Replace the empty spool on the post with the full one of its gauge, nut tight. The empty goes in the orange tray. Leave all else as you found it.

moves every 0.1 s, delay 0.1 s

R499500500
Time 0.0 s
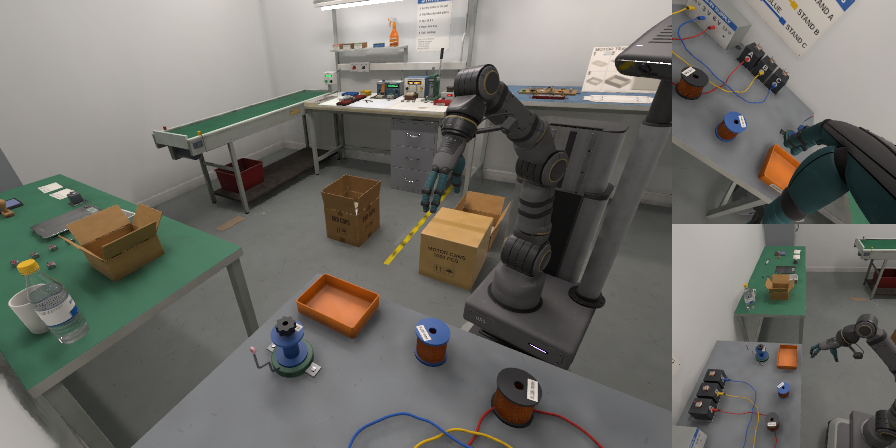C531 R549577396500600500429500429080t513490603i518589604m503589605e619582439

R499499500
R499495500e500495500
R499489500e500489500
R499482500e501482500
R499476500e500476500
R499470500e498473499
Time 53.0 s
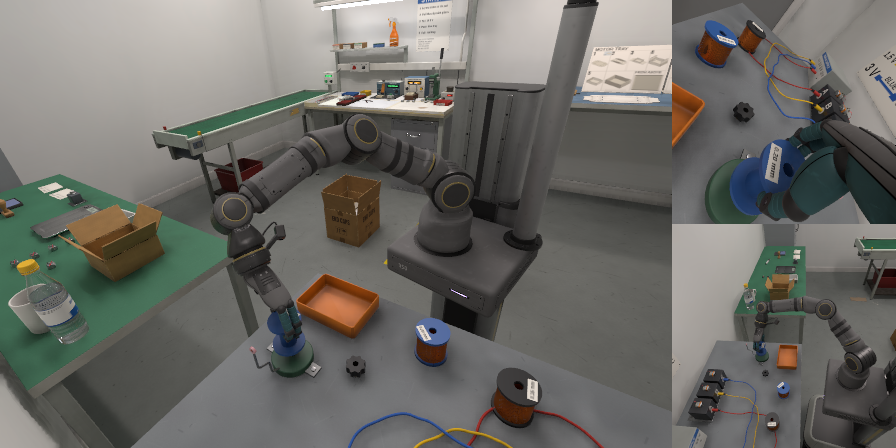C531 R470612356500600500557500418035t513516604i520568605m505560605e509555428

R505461508t500514497i499490499m501494498
R512471517t500512498i500492500m501495499
R523486532m500496500e520473533
R532498545e529467543
R539511555t501514498m500494499
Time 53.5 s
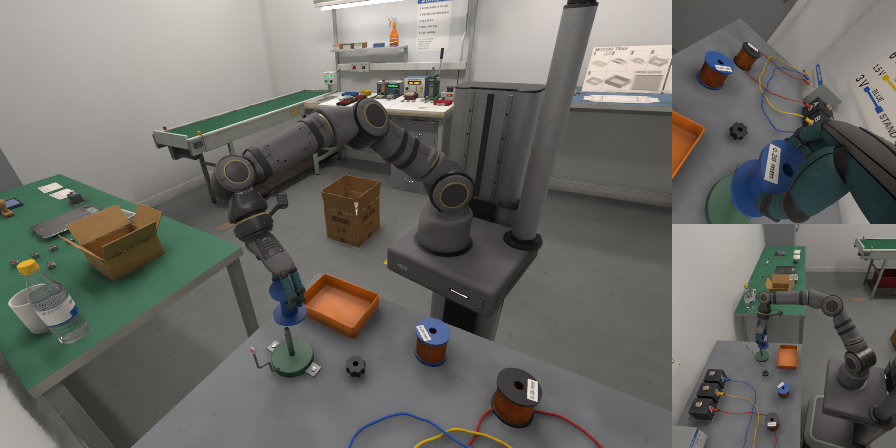C531 R474599361500600500557500418036t512515604i521568605m505560605e514548431

R542520558t502516497i498490499m500493498
R540527554t502518497i498489499m500492498
R535530547
R526529535
R517525524m500493498
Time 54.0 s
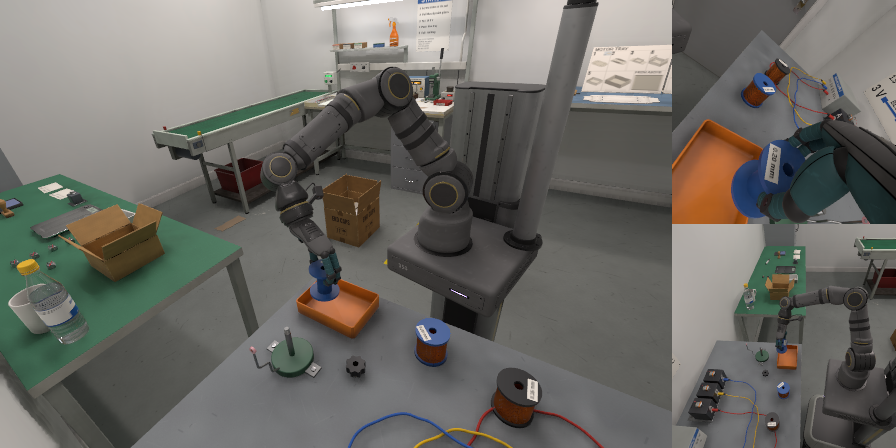C531 R489607382499600500557501418035t513516604i520567605m505560605e529536446

R509517513500500499500
hold
Rt501511499i499492500m500496499
hold
hold
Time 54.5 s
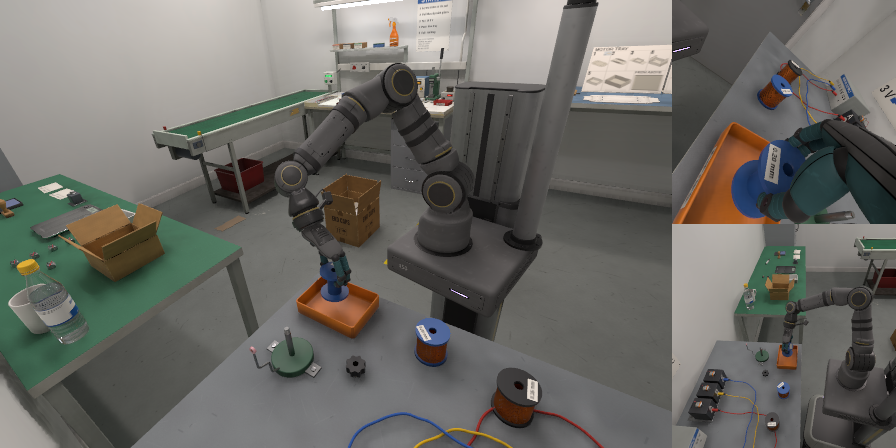C531 R492613386500600500557500418036t512515604i520568605m505560605e532534449

R502507499t502513498i499492499
R503515499
R503525499
R502530499
R501528500
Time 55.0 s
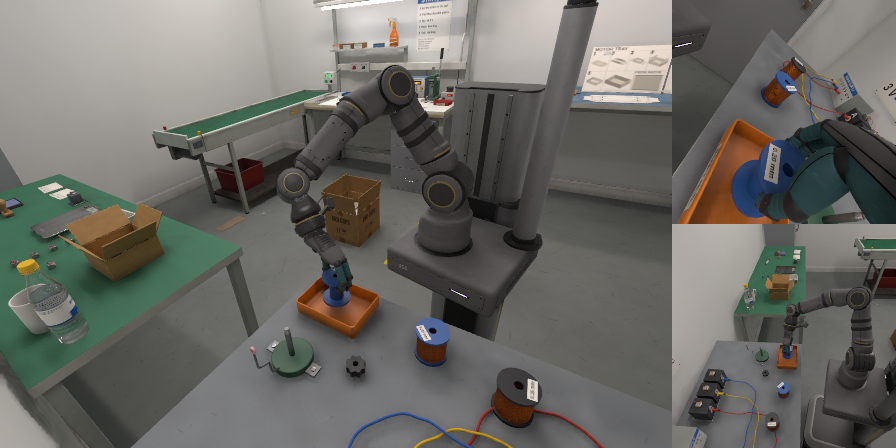C531 R493617386500600500557500418036t513515604i520567605m505560605e530535449

R500522500t501510499i499494500m500497499
R500513500t500503500i500498500m500499500
Rt500499500i500501500m500501500
Rt500499500i500501500m500501500
Rt500499500i500502500m500502500
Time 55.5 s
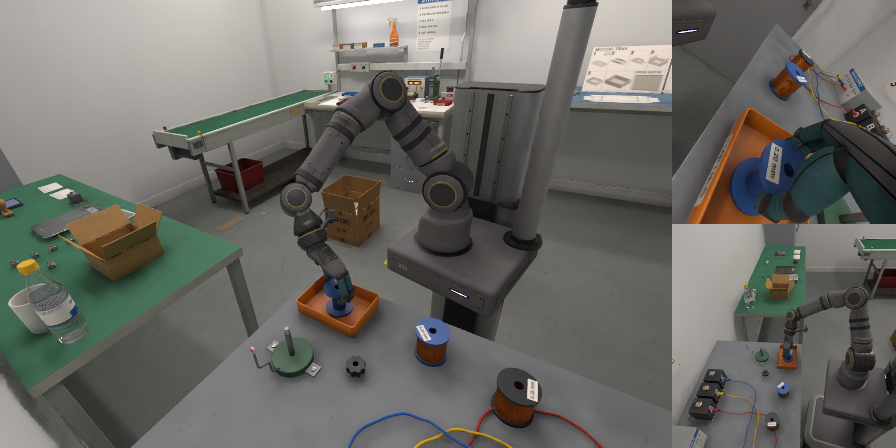C531 R493624386500600500557500418039t513513604i520569605m505561605e526538450

Rt500498500i500502500m500503500
Rt500495500i500505500m500507500
Rt500487500i500512500m500515500
Rt500484500i500514500m500518500
Rt500488500i500508500
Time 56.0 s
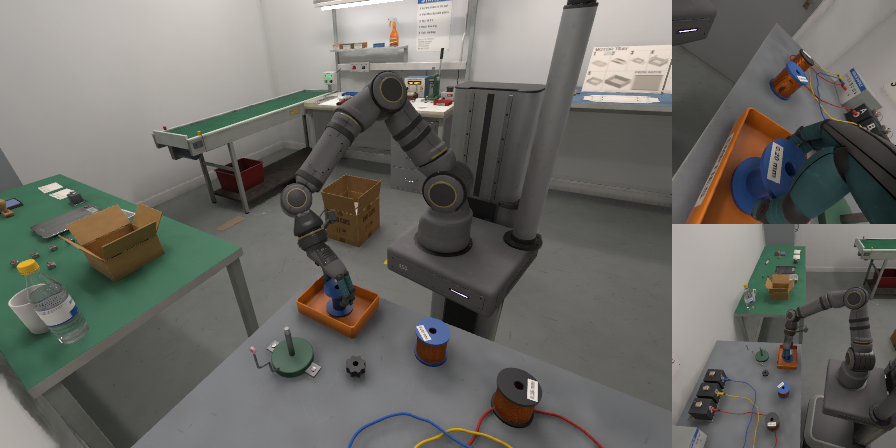C531 R493624386500600500557500418056t513505604i520578605m505571605e526538450

Rt500494500i500502500
hold
R500495500
R500486500i500499500
R501477499t500497500i500503500m500504500
R502470498
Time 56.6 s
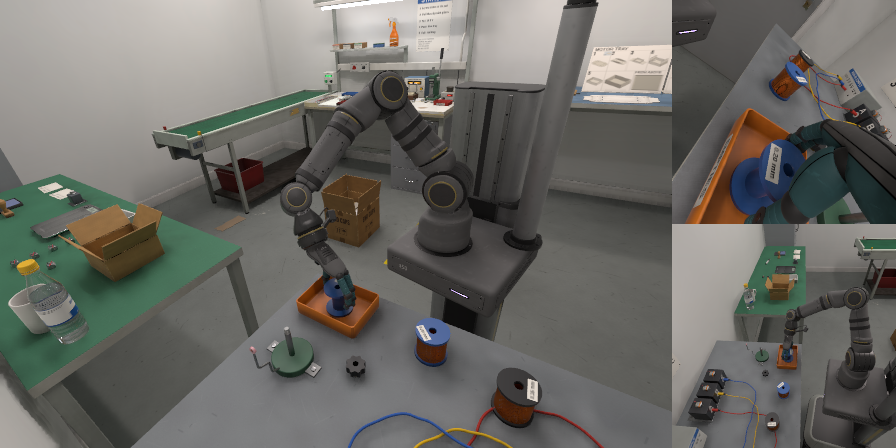C531 R493623386500600500557500418073t512496604i520582605m505582605e527537450

R512471490
R526475480
R543483467
R556490458
R564496452
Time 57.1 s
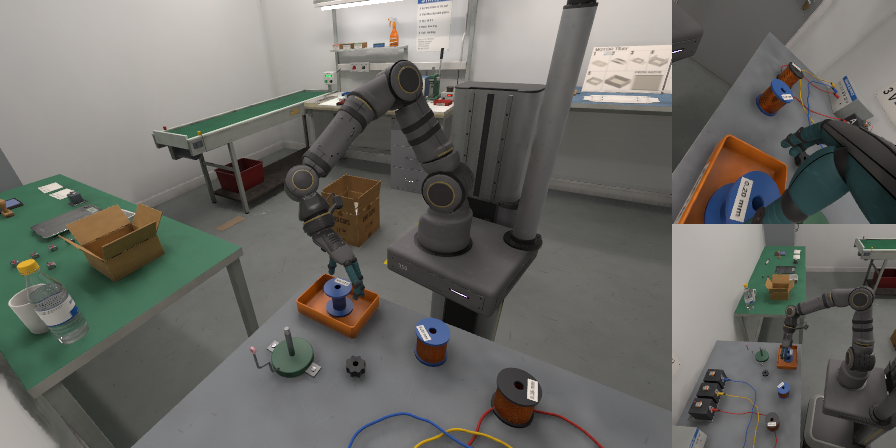C531 R502613380500600500557500418080t512493604i520586605m505586605e538530445

R568501450
R566504451
R562506455
R552505462
R541504470
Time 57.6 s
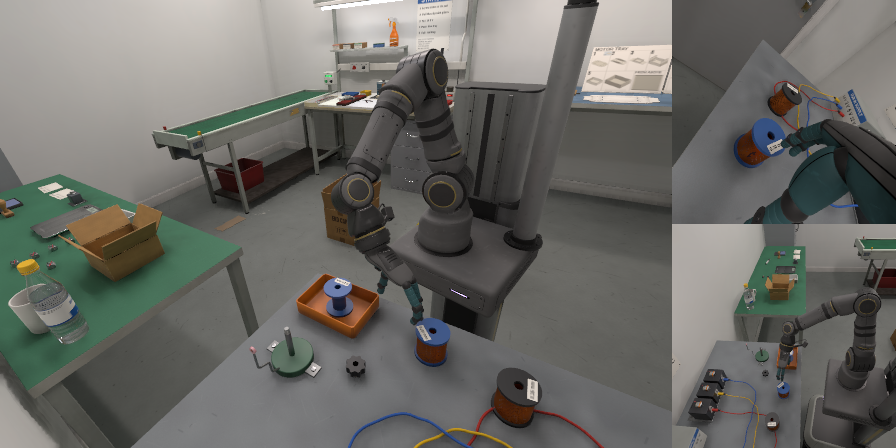C531 R524613362500600501557501418080t512493604i520586605m505586605e546527438

R527503480
R515502489
R506501495
hold
hold
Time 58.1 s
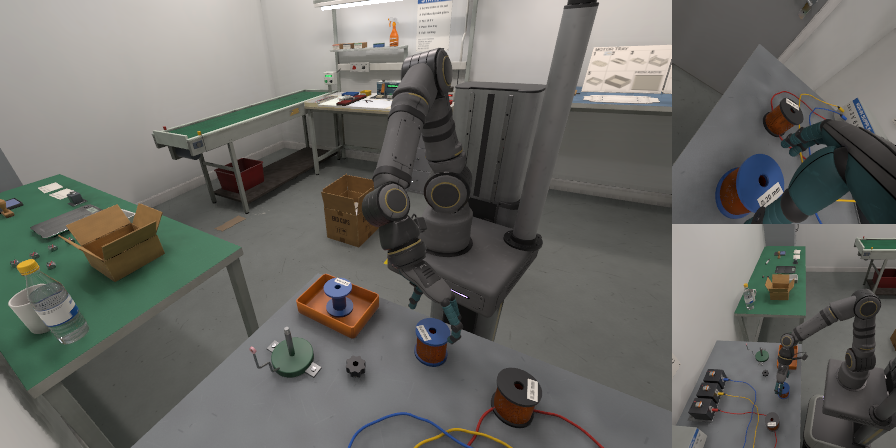C531 R536614354500600500557500418080t512493604i520586605m505586605e546527435

hold
hold
hold
R498499500
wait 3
R499501500
R499508500
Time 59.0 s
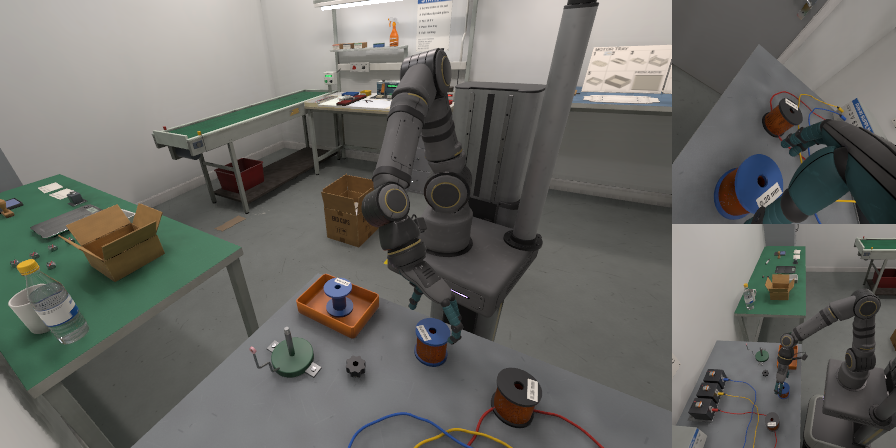C531 R535614354500600500557500418080t512493604i520586605m505586605e546527435

R499516500
R499524500
R499528500t500504500i500497500m500496500
R500526500t500506502i500497501m500496501
R500521500t500515502i499493502m500492501
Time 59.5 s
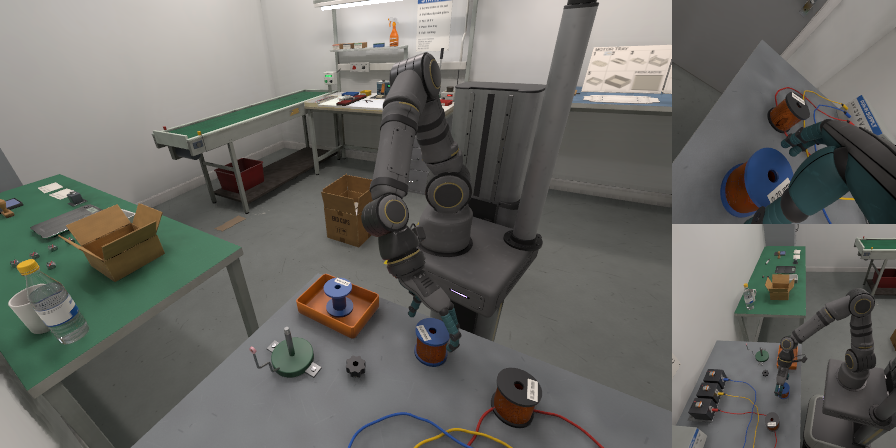C531 R535620354500600500557500418078t512494604i520585605m505585605e540529434

R500513501t500504500i500496500m500496500
Rt500507499i500491499m500492500
Rt500504499i500493499m500488500
R499500500t500507499i500492499m500488500
Rt500509500i500489500m500488500
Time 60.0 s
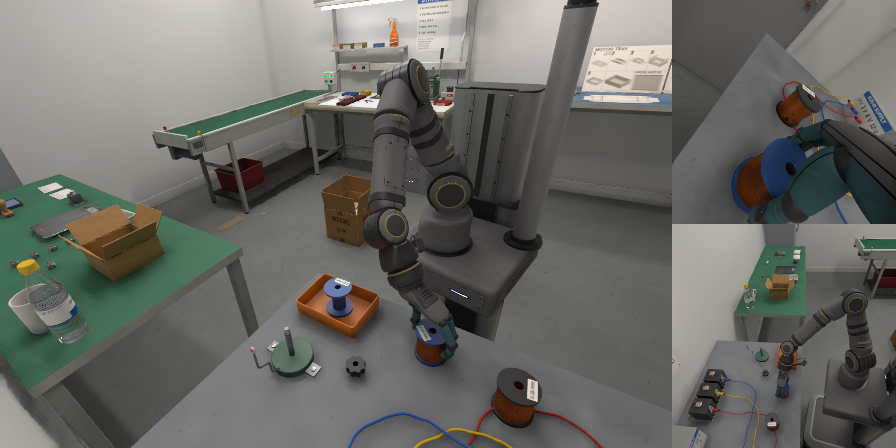C531 R535626354500600500557500418057t513505605i520575606m505574605e535531434

Rt500510500i500489500m500501500
Rt500503500i500499500m500498499
Rt501516498i499494500m500492498
R499498500t502528494i498487498m500484496
R499491500t502532491i498483497m500482495
R498480500t502533491i498481497m500480495
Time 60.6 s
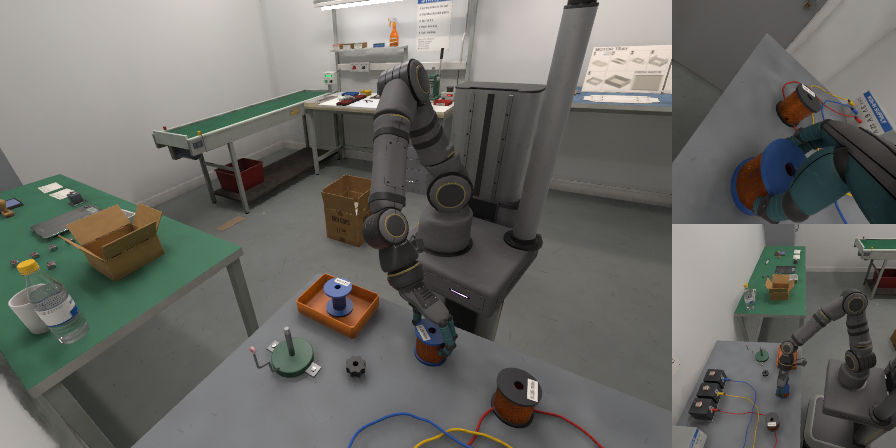C531 R535626354500600500557500418046t513511605i520570606m505570605e535531434

R489464500t502533490
R478452501
R461448501
R447452501
R436460501
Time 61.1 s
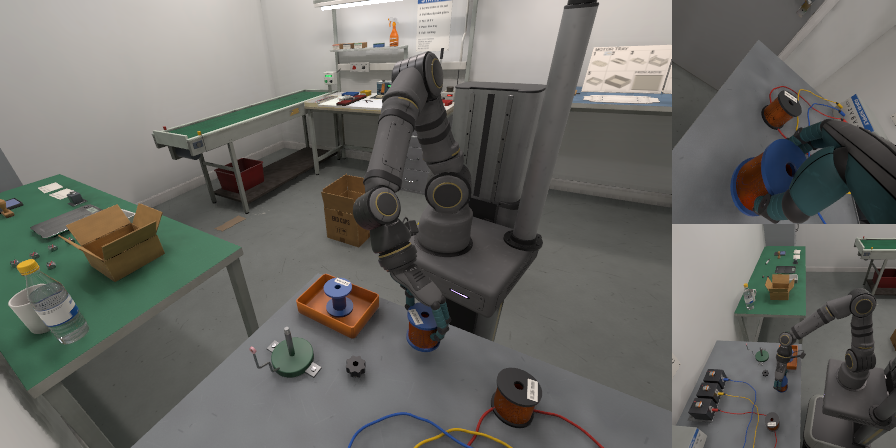C531 R530613354500600500557500418045t513512605i520569605m505569606e543528435

R429469501
R425478501
R424485501
R423490501
R423494502
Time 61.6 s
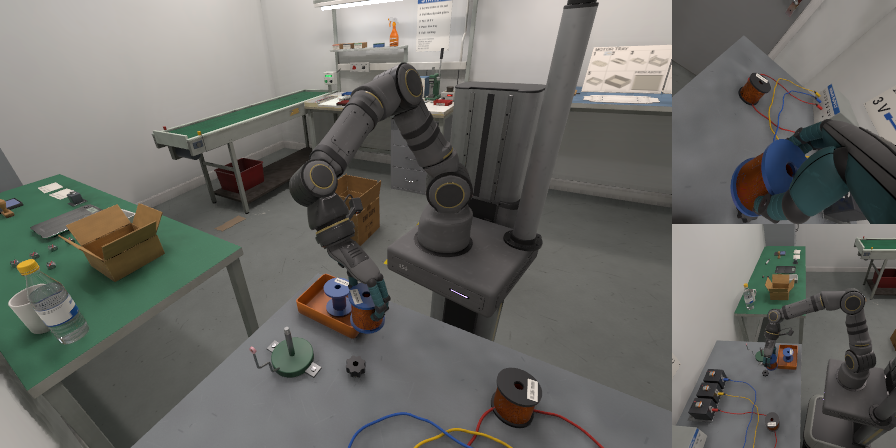C531 R504601354501600500557500418044t513512604i520569605m505569606e530534436

R426498502
R432502502
R446506501
R461508501
R477506500
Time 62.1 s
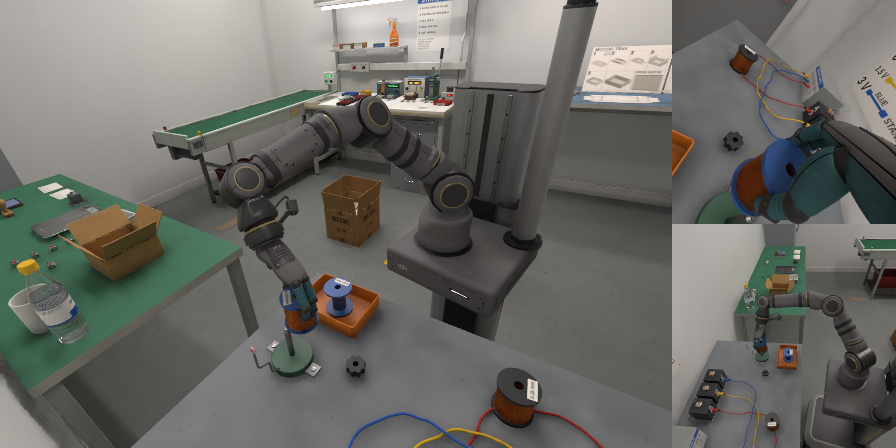C531 R476601355501600500557500418044t513512604i520569605m505569606e514548429

hold
hold
hold
R500498500
hold
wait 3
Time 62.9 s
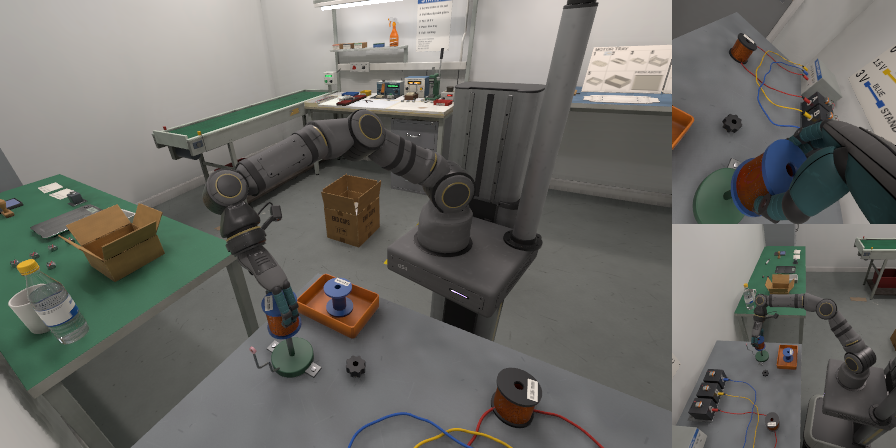C531 R470603355500600500557500418044t513512604i520569605m505569606e511552427

R501497500
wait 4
R501503501
R502508500
R502514500
R501517500
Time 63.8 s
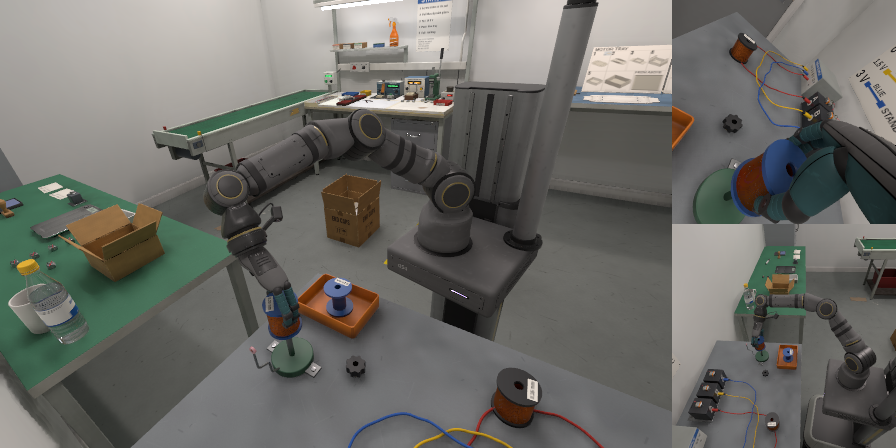C531 R471604355500600500557500418044t513512604i520569605m505569606e511552427

R500523501
R500529501
R500533501
R500534501
R500528500
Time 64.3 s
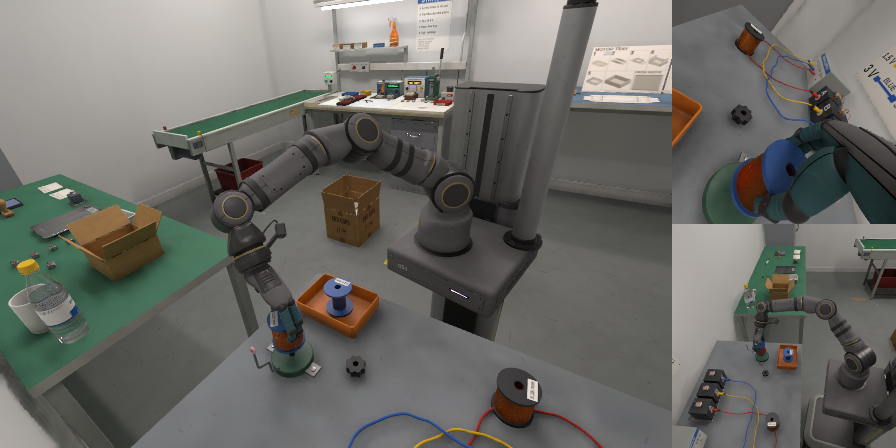C531 R471614355500600500557500418044t513512604i520569605m505569606e509554428

R500523500t501525494i499486498m500485496
R501514500t500509499i500495500m500495499
Rt500499500i500501500m500501500
Rt500499500i499502500m500502500
Rt500499500i499503500m500502500
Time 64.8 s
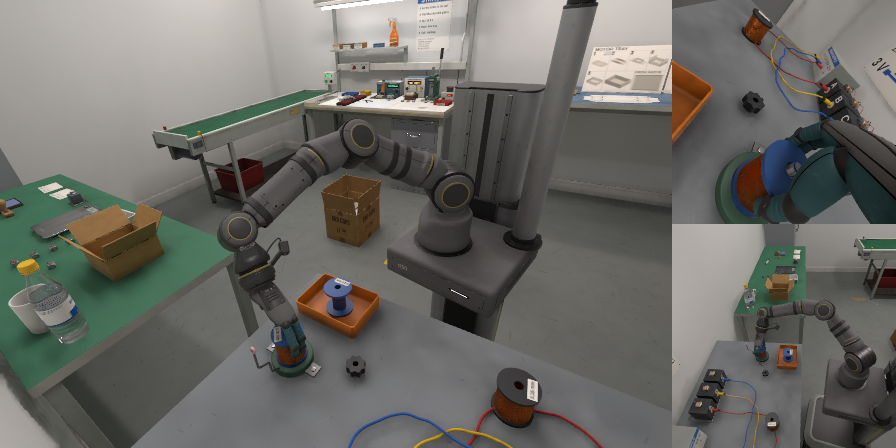C531 R471622355500600500557500418047t513510604i521569605m505569605e508557428

Rt500499500i500503500m500503500
Rt500495500i500506500m500505500
Rt500488500i500510500m500510500
Rt500488500i500510500m500509500
Rt500493500i500505500m500505500
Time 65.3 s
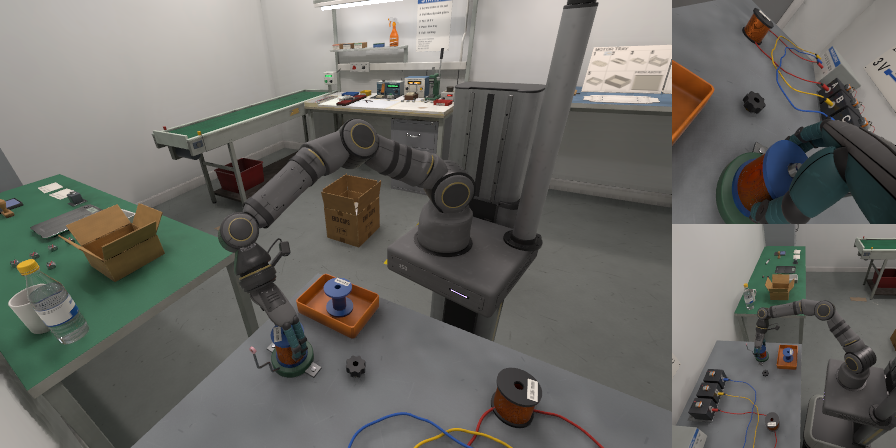C531 R471623355500600500557500418064t513501605i520578606m505577606e508557428

R499498500
R499491500t500501500i500499500
R500483500
R501473500
R505467499
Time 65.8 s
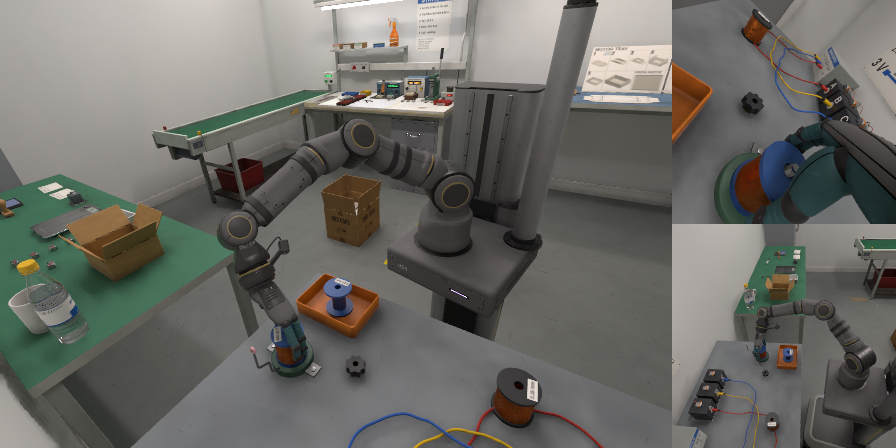C531 R471621355500600500557500418070t512497605i520581606m505580606e508557428

R518470495
R534479490t500502500i500498500m500498500
R552494484t500505500i500496500m500496500
R564508481m500496500
R564521480t500504500i500496500m500495500
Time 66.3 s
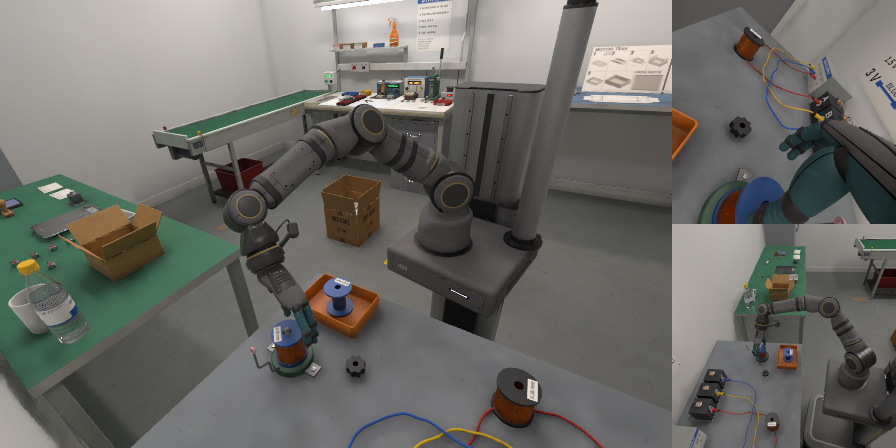C531 R479611353500600500557500418067t513499605i520579606m505579606e513549429

R557529484t500504500i500496500m500495500
R541532488i500496500
R526529493t500504500i500499500m500498500
R513520496t501515499i500494500m500493499
R505511499t500504500i500498500m500497499
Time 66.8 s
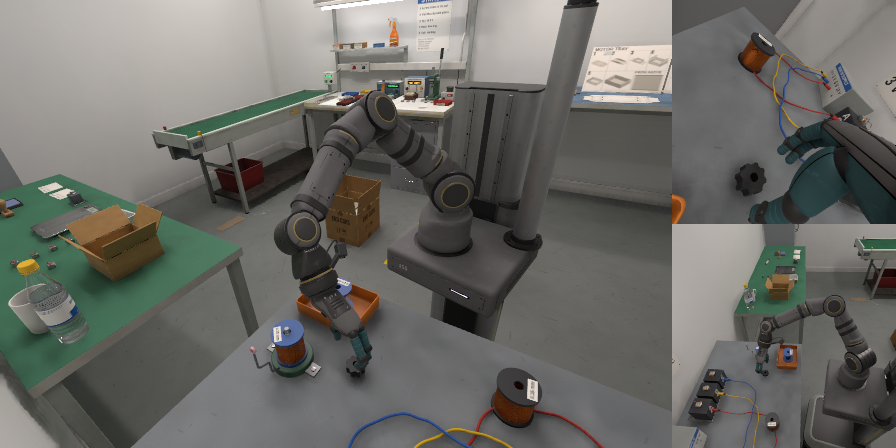C531 R499621346500600500557500418055t513505605i520574606m505573606e517544429

Rt500498500i500499500m501501500
R500501500
hold
Rm500501500
hold
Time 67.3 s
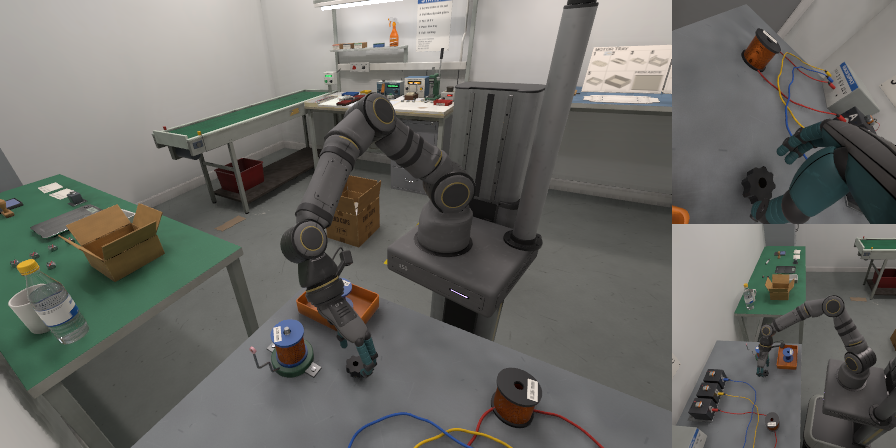C531 R501624346500600500557500418053t513506605i520572606m506573605e517545428

hold
R500509500
R500517500t500502500i500498500m500497500
R500522501i500499500m500499500
R500521501t500508500i500497500m500496500
Rt500504500i500497500m500496500
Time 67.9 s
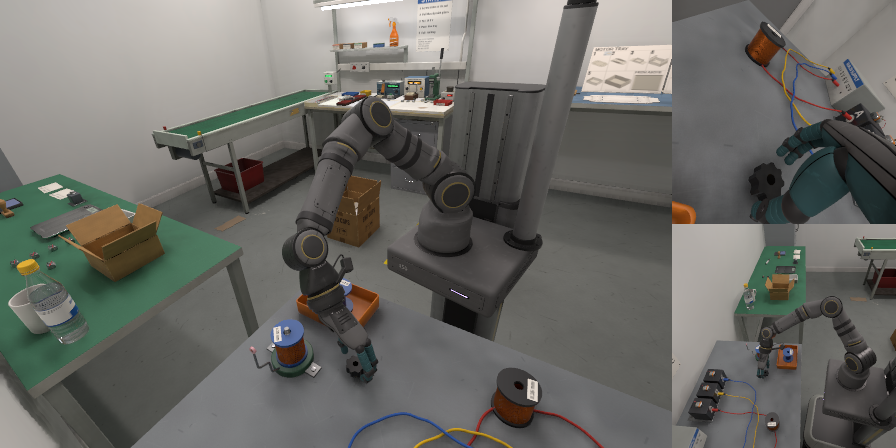C531 R500629346500600500557500418051t513507605i520571606m506571605e515547428

R500507500t500508500i500491500m500490500
Rt500511500i500489500m500488500
Ri500488500m500488500
Rt500503499i500497499m500498499
Rt501510498i499496499m500495498
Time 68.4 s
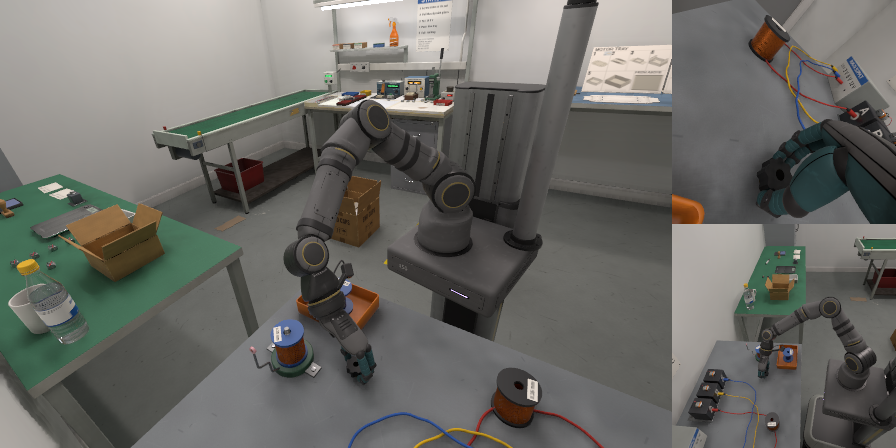C531 R501631346500600500557500418030t513517605i520560606m506560606e514548428

Rt501518495i499493498m499492497
Rt501520495i499492498m499491497
R500499500t501520495i499490498m499489497
R500493500500499500500i499489498
R499484500
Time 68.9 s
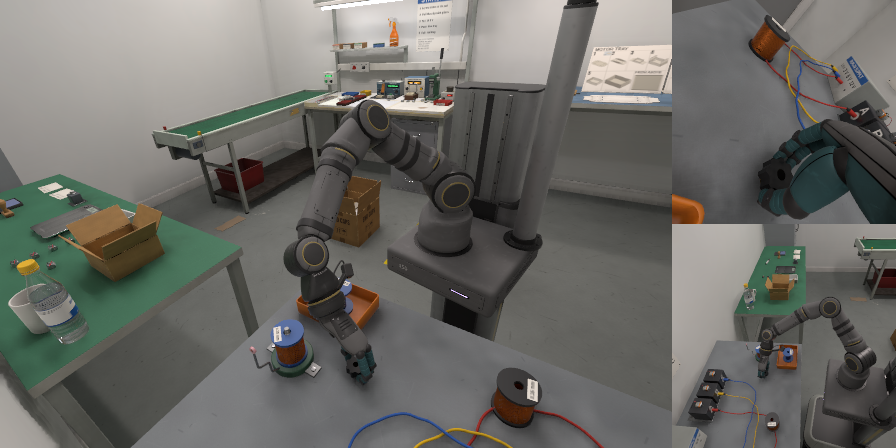C531 R501631346500600500557500418028t513518604i520559605m505560605e514548428

R494469502500498500500t501520494m500489496
R487455504500497500500
R474447508500495500500
R461446512500493500500
R449453515500492500500
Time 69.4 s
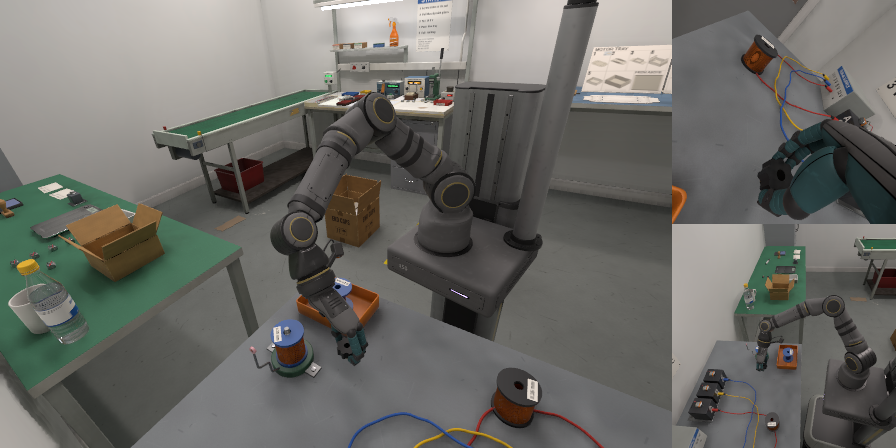C531 R494615348500600500561500421028t513518604i520559605m505560605e517545429

R442463517500491500500
R442477517500491500500
R448491516501491500500
R462503512501493500500
R476511508501495500500
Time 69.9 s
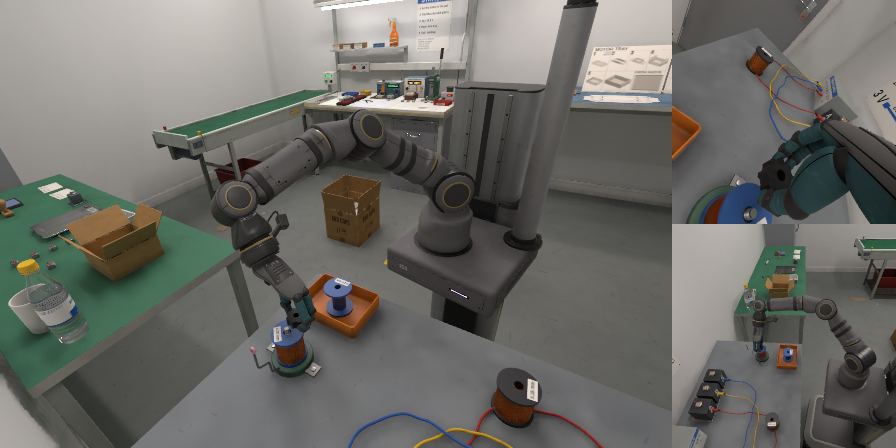C531 R475606353500600500569500428028t513518604i520559605m505559605e511552426

R488511504
hold
hold
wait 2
R500502501
R500504502
